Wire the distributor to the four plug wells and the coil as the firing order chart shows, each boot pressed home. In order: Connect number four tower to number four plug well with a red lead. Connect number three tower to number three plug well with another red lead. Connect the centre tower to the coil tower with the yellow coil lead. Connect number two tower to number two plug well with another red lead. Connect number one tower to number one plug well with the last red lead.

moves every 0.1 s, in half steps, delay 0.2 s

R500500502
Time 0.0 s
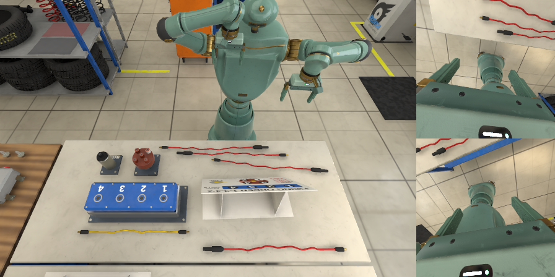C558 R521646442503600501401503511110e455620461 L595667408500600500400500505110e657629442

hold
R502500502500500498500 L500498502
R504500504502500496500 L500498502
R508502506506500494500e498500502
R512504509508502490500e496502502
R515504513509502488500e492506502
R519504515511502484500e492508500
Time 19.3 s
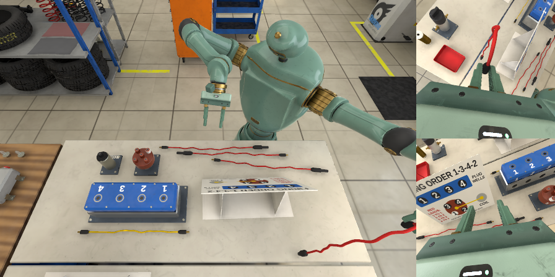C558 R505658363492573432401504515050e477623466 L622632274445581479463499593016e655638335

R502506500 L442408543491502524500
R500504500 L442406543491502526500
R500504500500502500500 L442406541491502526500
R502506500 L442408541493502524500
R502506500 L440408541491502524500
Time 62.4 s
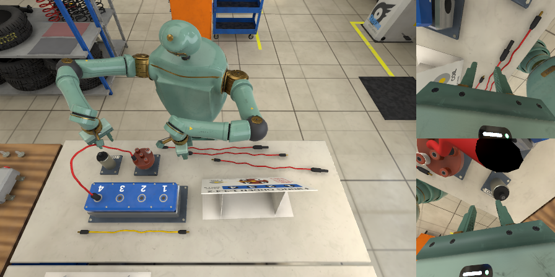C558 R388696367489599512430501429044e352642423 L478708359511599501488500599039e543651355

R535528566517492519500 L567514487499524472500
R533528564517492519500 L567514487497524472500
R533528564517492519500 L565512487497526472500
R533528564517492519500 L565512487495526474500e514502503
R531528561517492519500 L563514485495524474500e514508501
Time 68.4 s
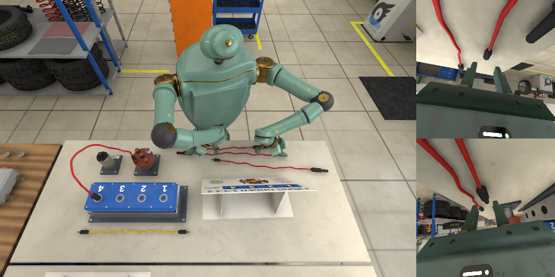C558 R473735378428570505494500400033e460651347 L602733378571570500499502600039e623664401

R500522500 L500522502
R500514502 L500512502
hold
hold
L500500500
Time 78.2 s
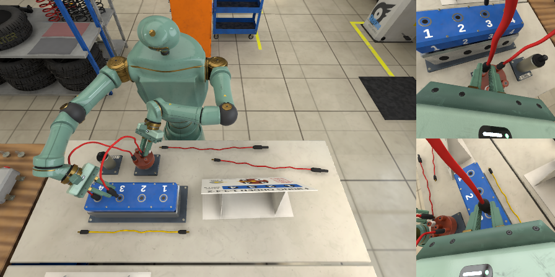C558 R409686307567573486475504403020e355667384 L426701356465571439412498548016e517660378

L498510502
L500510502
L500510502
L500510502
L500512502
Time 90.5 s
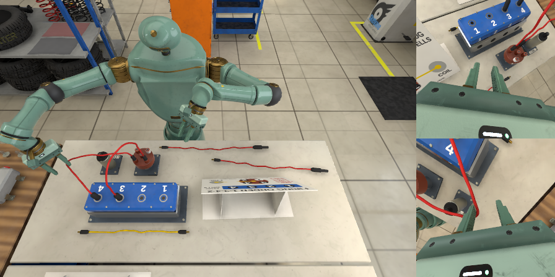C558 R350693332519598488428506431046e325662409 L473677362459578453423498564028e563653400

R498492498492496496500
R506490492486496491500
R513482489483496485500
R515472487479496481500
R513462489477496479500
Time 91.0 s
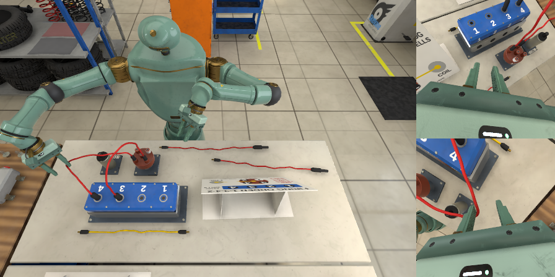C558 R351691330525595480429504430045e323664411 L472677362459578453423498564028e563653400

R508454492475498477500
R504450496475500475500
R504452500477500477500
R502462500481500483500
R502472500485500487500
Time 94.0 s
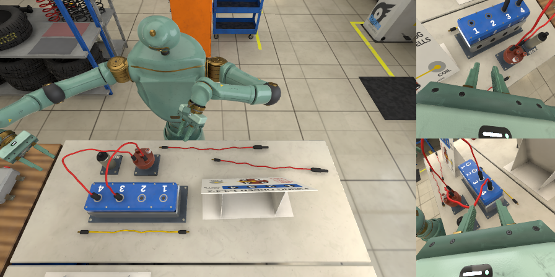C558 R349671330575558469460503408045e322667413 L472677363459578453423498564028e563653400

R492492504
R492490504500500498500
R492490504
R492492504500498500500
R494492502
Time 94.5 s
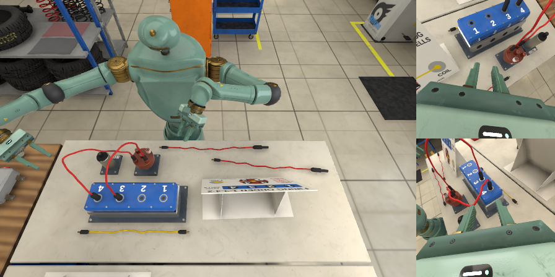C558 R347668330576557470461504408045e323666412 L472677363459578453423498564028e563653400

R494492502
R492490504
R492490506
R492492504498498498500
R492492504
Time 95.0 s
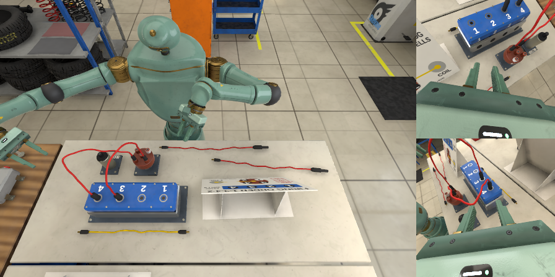C558 R345666331576558471462504408045e323664411 L472677363459578453423498564028e563653400

R494494502
R498496502
hold
hold
hold
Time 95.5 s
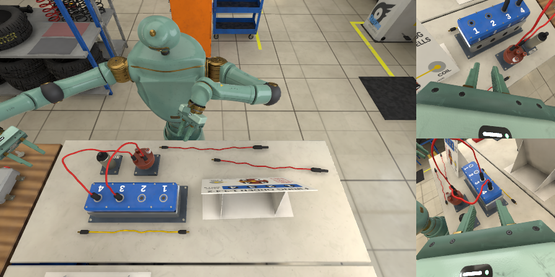C558 R343665331577557471463503407045e324664411 L472677363459578453423498564028e563653400

R498502504502502504500
R494506506504504508500
R485510511505508512500
R481514515507512518500
R477520519511516523500
R473522521513518525500
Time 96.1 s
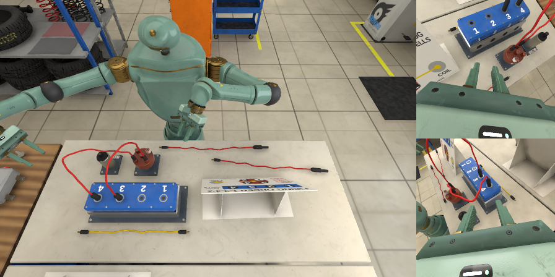C558 R342666332573562470459503409045e322664413 L472677362459578453423498564028e563653400

R471522523515518525500
R473524523517518525500
R473524523517518525500
R471522525517518525500
R471520525519518525500
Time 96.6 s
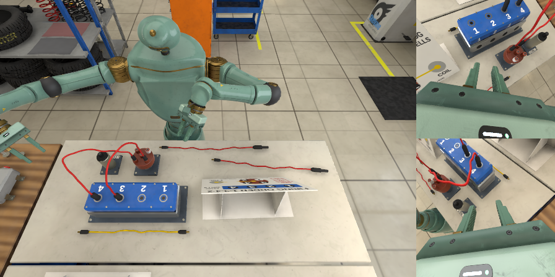C558 R335673338549581469443504418045e318663420 L472677363459578453423498564028e563653400

R473522525521518525500
R473522525521518523500
R473522527521516521500
R471520527521516521500
R471520527521518521500
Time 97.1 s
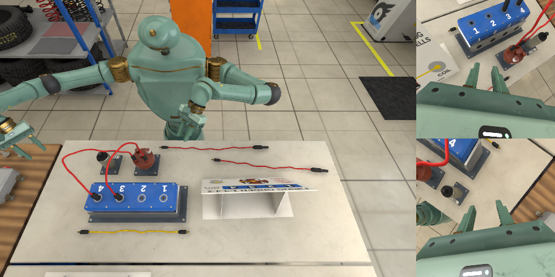C558 R328679343525594479429503430045e318661422 L472677363459578453423498564028e563653400

R473520527523518519500
R475520529523518519500
R475518529525518519500
R475518529525518517500
R477516525521516513500
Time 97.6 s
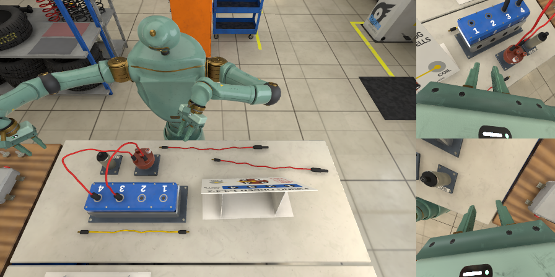C558 R321685350505600496418502443045e318659421 L472677363459578453423498564028e563653400

R481514521520514511500
R487508515516510509500
R491506512510506506500
hold
hold
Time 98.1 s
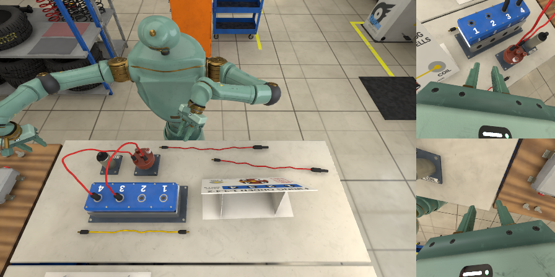C558 R316689355496599514411502454045e319658419 L472677363459578453423498564028e563653400

hold
hold
hold
R502498500
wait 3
B500499503
B499494511
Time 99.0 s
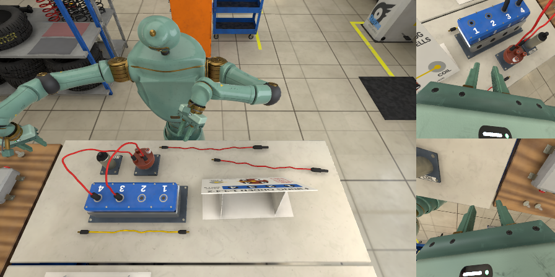C558 R316690355494599515411502455045e319658419 L472677363459578453423498564028e563653400

B499488522
B499482533
B498476543
R500500500 B498471553
B498467562
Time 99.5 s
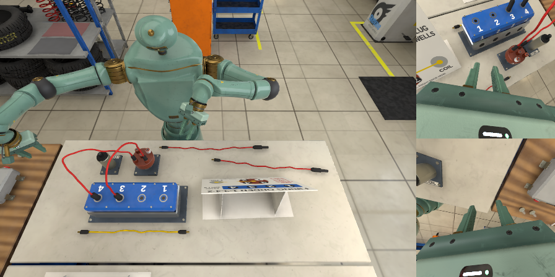C558 R320690343493599515415502447045e318658407 L475677366464578449417498556028e562653412

B498462569
B498459574
B498458576
B498457578
B499457579
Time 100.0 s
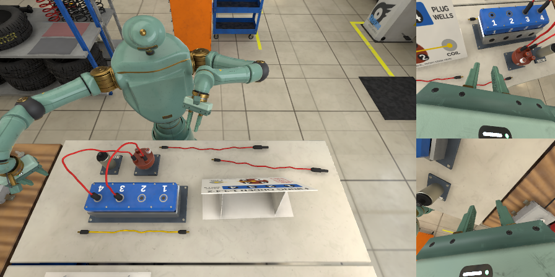C558 R338690314490599512432502427045e319658375 L482677375478578442406498533028e554653443

B499458577
B498460572
B498463566
B498467560
B498472551
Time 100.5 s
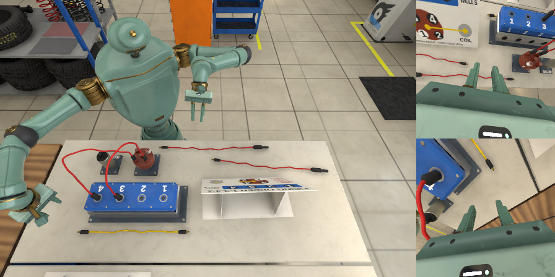C558 R365690288487599509455502411045e330658342 L486677387495578438400498506028e536653472

B499477542
B499483531
B499489520
hold
hold
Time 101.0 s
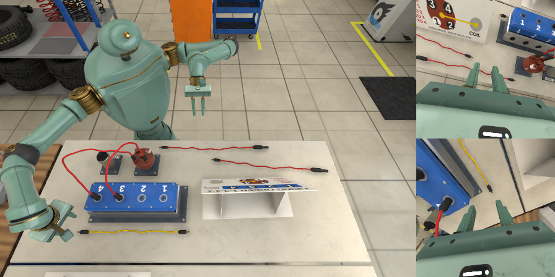C558 R380690279485599507467502405045e338658328 L487677393504578438400498492028e526653483

hold
hold
hold
R494508502502502504500
R488520501502506508500
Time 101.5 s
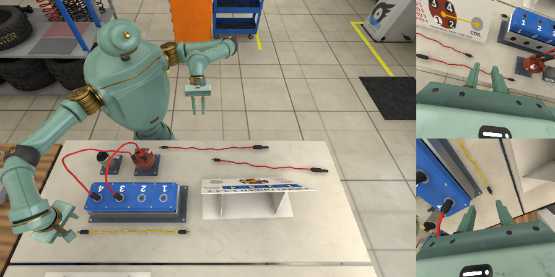C558 R381690278485599507468502405045e339658326 L487677394504578438400498491028e525653485

R478538501503510514500e498498500
R468552503507512518500e500498500
R462562504509516522500
R458572504511518527500
R462574506513518527500
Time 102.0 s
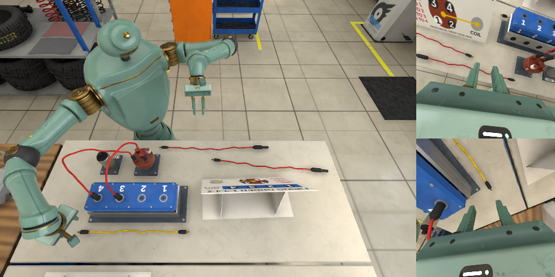C558 R376700278475596513461502408045e339658326 L487677394504578438400498491028e525653485

R468572507511516523500
R476568505507512516500
R482564503505508512500
R492554502
R498546500
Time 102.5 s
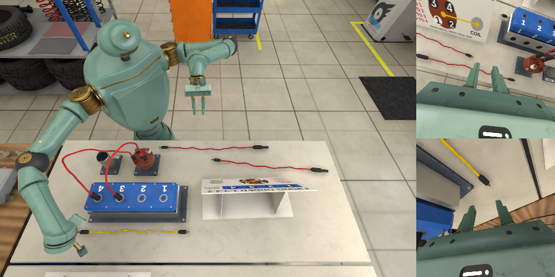C558 R367722279458586527447501415045e345666324 L487677394504578438400498491028e525653485

R498534500500500500500
R498522502
R500512502
R500506500
hold
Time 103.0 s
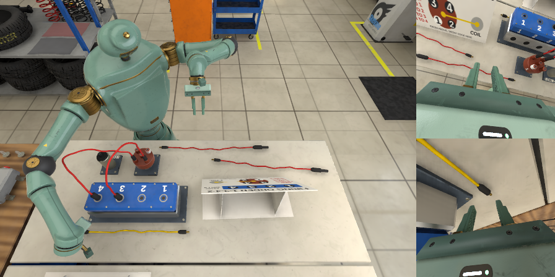C558 R366730279457586528447501415045e346670324 L487677394504578438400498491028e525653485

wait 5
R498498500
hold
hold
hold
R500506502
R500516500
R500528500500498500500
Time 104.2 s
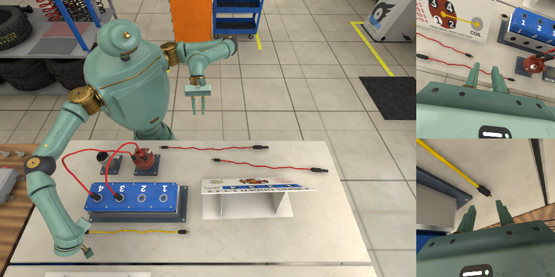C558 R366731279457586528447501415045e347670324 L487677394504578438400498491028e525653485

R500538500
R500538500
R500534500
R502522500
R500512500
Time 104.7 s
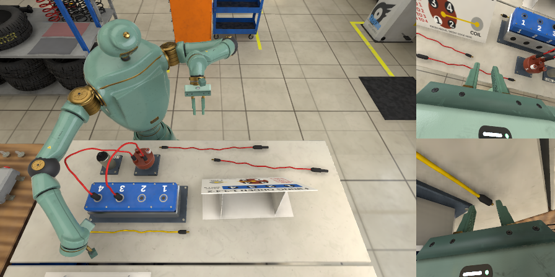C558 R366738279457586528447501415045e348674324 L487677394504578438400498491028e525653485

hold
hold
R500500502
R500500502500500500460
R500498500500500500460
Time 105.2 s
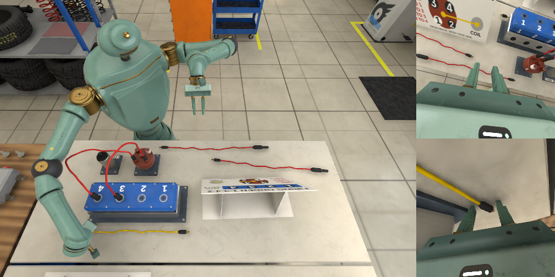C558 R367742279457586528447501415045e349675324 L487677394504578438400498491028e525653485

R500498500500500500463
hold
hold
hold
R500498502
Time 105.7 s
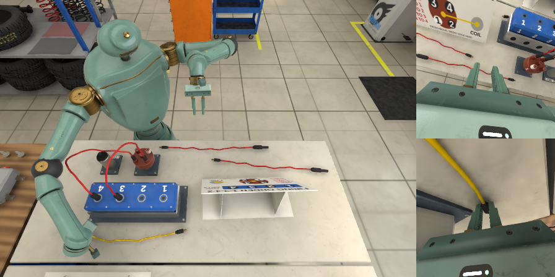C558 R367742279456586528448501415015e350675324 L487677394504578438400498491028e525653485

R500490502
R498472502
R498452502
R500446502
R498456500
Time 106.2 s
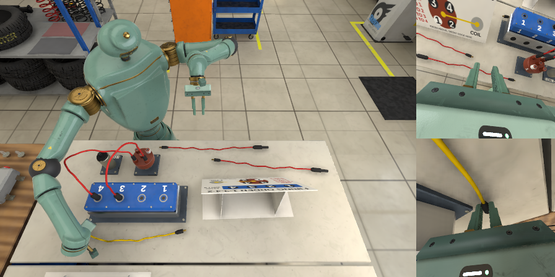C558 R367736279457586527448501415015e348673324 L487677394504578438400498491028e525653485

R500472500
R500488500500500500500
hold
hold
hold
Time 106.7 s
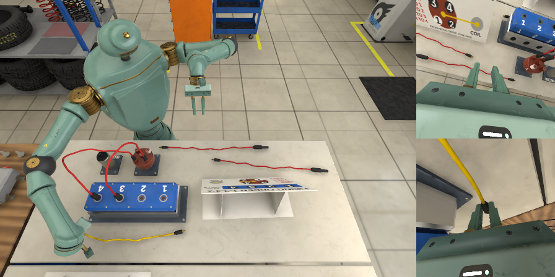C558 R367730279457586527448501415015e346670324 L487677394504578438400498491028e525653485

hold
R504486502498500496500 L500498498500500500523
R508470500494498492500 L500494492500502500500
R512446501491496484500 L501490484498504500500
R518426501489496475500 L501486476498506500500
R524410501485496471500 L503484472496508500500
R526402501483494469500 L503482468496508500500
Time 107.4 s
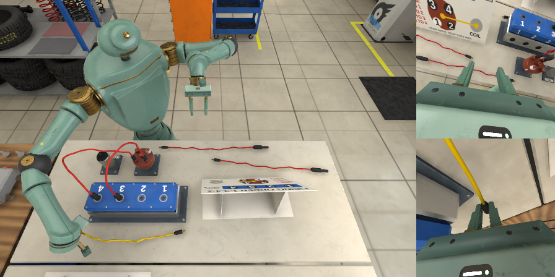C558 R368723279462590523449501414015e342667325 L487676392503578437400498493051e525652483

R528398501485494467500 L505484468498508500500
R528396499485494467500 L503484468498508500500
R530396499485494467500 L504484466496506500500
R532394499486494465500 L502482466496506500500
R530394499486492465500 L503482468496508500500
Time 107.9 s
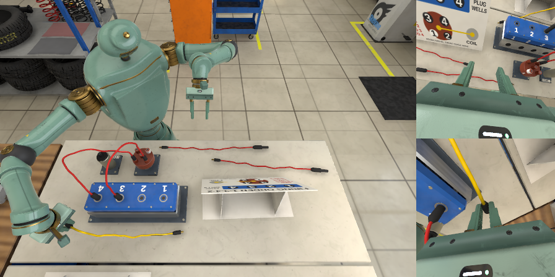C558 R375696279489599508454502411015e331660329 L488672383498577436400498501051e524653477

R530392501485492467500 L503482468496508500500
R530392501485494467500 L503482468496508500500
R530392503488494465500 L501482468496508500500
R528394503488494463500 L501484468496508500500
R528392503488494463500 L501484468496506500500
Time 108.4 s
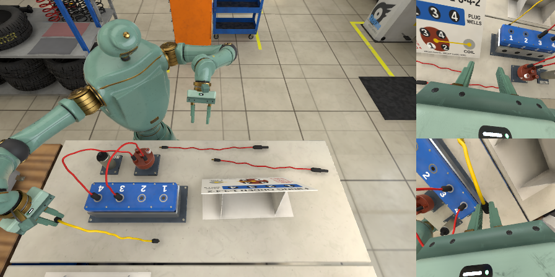C558 R383664279523597493461503408015e330652330 L489667373493575434400498509051e522653468

R530390503488494465500 L503482468496506500500
R530390505488494465500 L503482468496508500500
R530388505488494463500 L503482468498508500500
R530390505488494463500e518462503 L503482468498508500500
R534398510489494467500 L503484472496506500500
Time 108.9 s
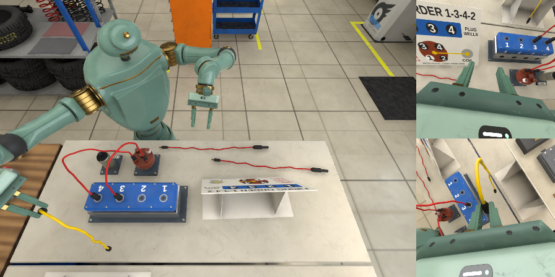C558 R390637280551585486467504406015e334646330 L490663365489573433401498515051e521653462

R541408520489494471500 L503488478496506500500
R554426536493496480500 L503490484
R566440551497498486500 L503492488498502500500
R571454563498500490500 L500494494
R571464567498500494500 L498496498
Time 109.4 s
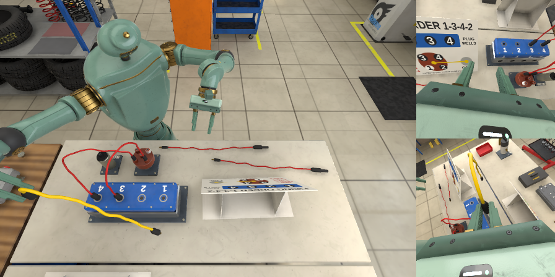C558 R400612285572567483474504404015e340638331 L491660358484572432402499521051e518652456

R571468567498498496500 L500496498
R569470563498498496500 L500498498500502500500
R563472559500498496500 L500498498
R558474553500498496500
R550476546 L498498498
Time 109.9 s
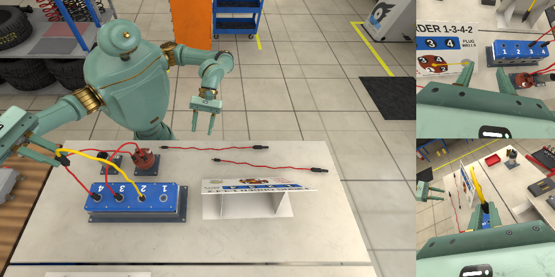C558 R421601304576562482474504403015e347632331 L491659356483571432403499522051e517652454

R544478542498500496500 L498498498
R538482536
R533486531 L500498500
R527488525
R519490521500498498500 L500498500
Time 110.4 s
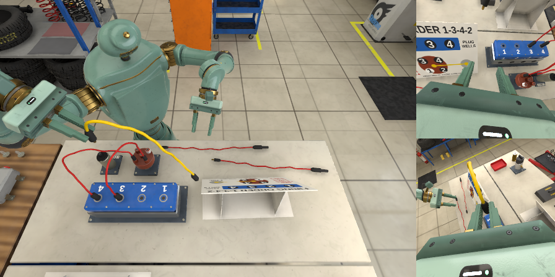C558 R432596314578561482475504403015e353628332 L491659356483571432403499523051e517652454

R513492515
R508494508500500498500 L498498500
R504496506
hold
hold
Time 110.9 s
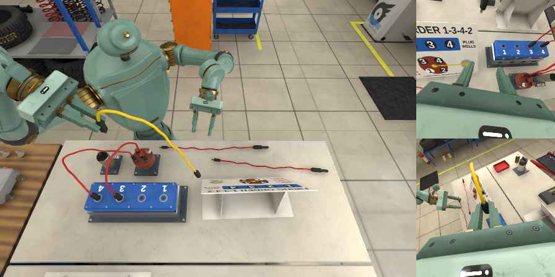C558 R438594319578560483475504403015e357625333 L491659355483571432403499523051e517652453

hold
hold
hold
hold
hold
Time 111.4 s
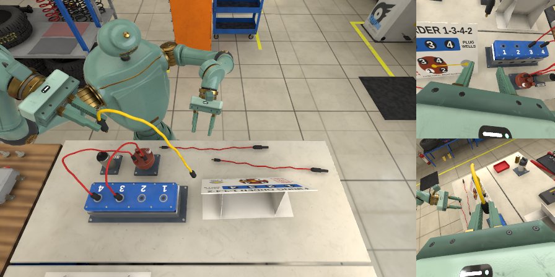C558 R438594319578560483475504403015e357625333 L491659355483571432403499523051e517652453

hold
hold
hold
hold
hold
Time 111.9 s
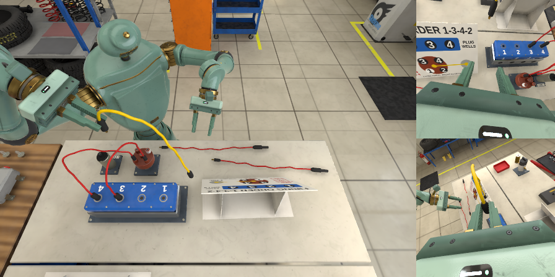C558 R438594319578560483475504403015e357625333 L491659356483571432403499523051e517652453

hold
hold
hold
hold
hold
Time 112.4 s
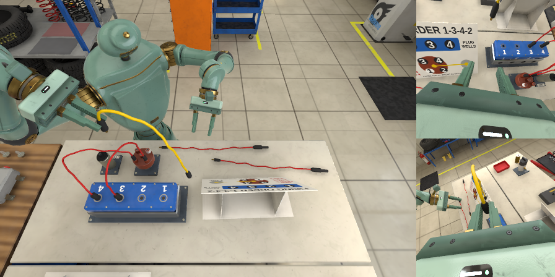C558 R438594319578560483475504403015e357625333 L491659356483571432403499523051e517652453

hold
hold
hold
hold
hold
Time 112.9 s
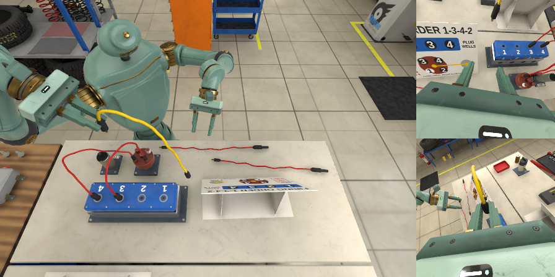C558 R438594319578560483475504403015e357625333 L491659356483571432403499523051e517652453

hold
hold
hold
hold
hold
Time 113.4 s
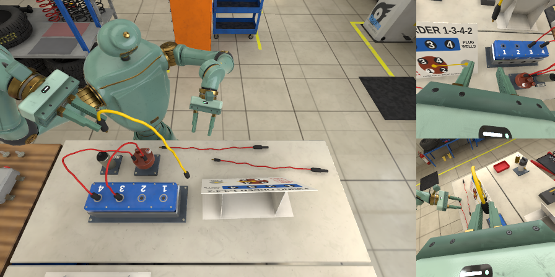C558 R438594319578560483475504403015e357625333 L491659356483571432403499523051e517652453

hold
hold
hold
hold
hold
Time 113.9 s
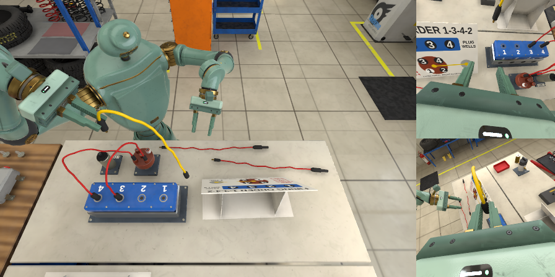C558 R438594319578560483475504403015e357625333 L491659356483571432403499523051e517652453

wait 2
L496500492
L491500480498496502500
L484502461498492502500
L478502445498490500500
L475502435498488500500
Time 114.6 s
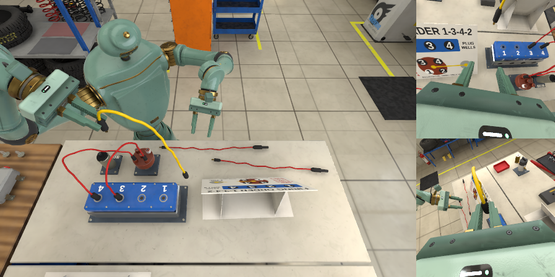C558 R438594319578560483475504403015e357625333 L490659352484571431402498521051e515652449

L473504431498488500500
L473504429498488500500
L473502429498486500500
L475502431498486500500
L479500435498488498500
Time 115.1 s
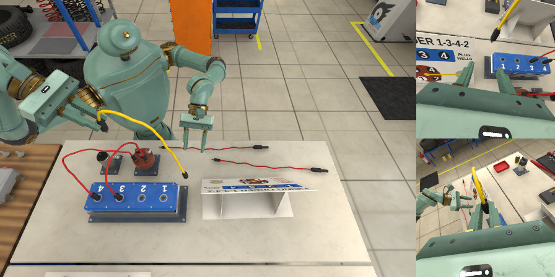C558 R438594319578560483475504403015e357625333 L483660334491571430401498510051e503649434

L485500441496492498500
L488500449496496500500
L494498460498498500500
L497496468
L499498476
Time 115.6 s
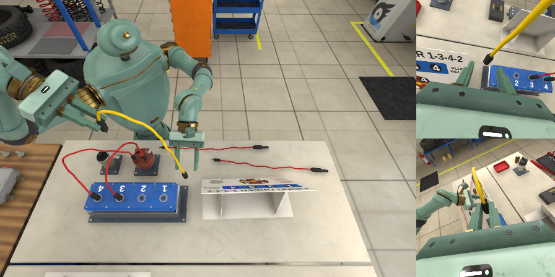C558 R438594319578560483475504403015e357625333 L479661319496570429400498503051e490648424

L499498486
L500498494
hold
hold
L498498502500500500460
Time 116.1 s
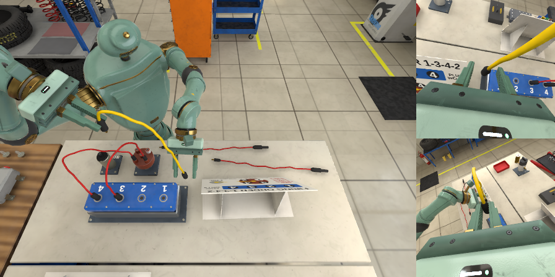C558 R438594319578560483475504403015e357625333 L479661313497570428400498503051e481647419

L498500502500500500460
L500500502500500500460
L500498502500498500484
L500498502
L500498500500500500500
